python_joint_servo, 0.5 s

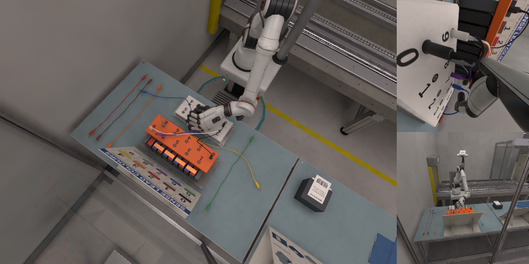R joints -22 21 133 107 -74 -83, 530 -82 85, -5 -90 -44, 100 -3 -5, 12, tips 25 43 155, 24 91 157, 9 62 105, -14 57 94, -30 55 85. Torso joints 525. Base. Camera 942 165 1113, -32 -14 -94, -54 84 5
arm.servo_j([-0.386, 0.365, 2.327, 1.872, -1.298, -1.454])
arm.gripper.move(0.012)
arm.move_thumb(0.025, 0.043, 0.155)
arm.move_index(0.024, 0.091, 0.157)
arm.move_middle(0.009, 0.062, 0.105)
arm.move_ring(-0.014, 0.057, 0.094)
arm.move_little(-0.030, 0.055, 0.085)
torso.move(0.525)
base.move(0.000, 0.000, 0.000)

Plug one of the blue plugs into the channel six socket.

arm.servo_j([-0.387, 0.368, 2.325, 1.874, -1.301, -1.452])
arm.gripper.move(0.006)
arm.move_thumb(0.025, 0.047, 0.155)
arm.move_index(0.025, 0.086, 0.157)
arm.move_middle(0.008, 0.062, 0.106)
